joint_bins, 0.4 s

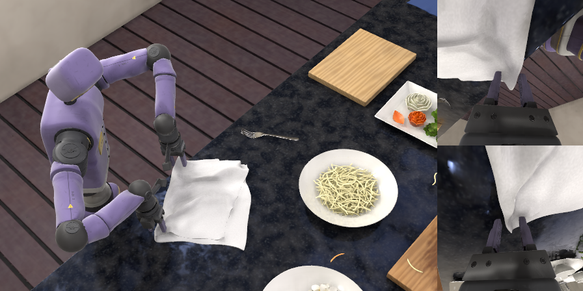R joints 78 87 -89 138 -108 78 -24, 254 -251 31, 12 -3 -99, 97 -22 12, 30. L joints 108 15 -117 112 87 -63 -8, 312 -6 32, 11 -3 -99, -97 23 -12, 30. Torso joints 397. Camera 503 -1168 1440, -3 66 -75, 100 -3 -6

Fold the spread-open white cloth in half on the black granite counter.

168 108 132 91 179 159 114 117 141 129 146 110 164 105 92 117 128
